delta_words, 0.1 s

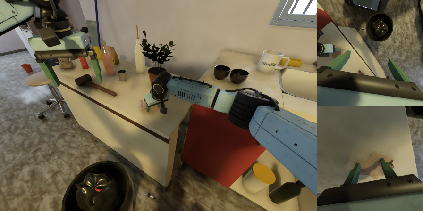R -28 444 521, -21 91 36, -86 0 -50, 57. L -242 188 347, 0 100 0, -98 0 -20, 110. Camera 1221, 0 64 77, 100 0 0

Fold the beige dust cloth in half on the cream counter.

R right 2 down 3 away 2 tipaway 0 open 3 L right 0
